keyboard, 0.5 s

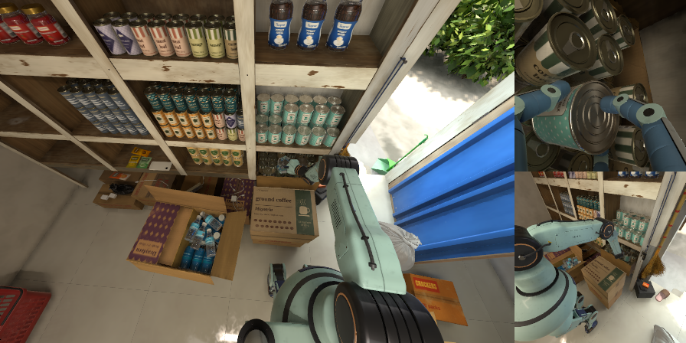R 164 905 635, -47 50 73, 59 -43 68, 53, tips 0 -44 146, 7 5 146, -44 27 146. Base. Camera 1079, 0 85 53, 100 0 0

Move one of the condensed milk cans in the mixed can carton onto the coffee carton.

> r16 s1 x16 index 2 1 5 middle -1 -1 0
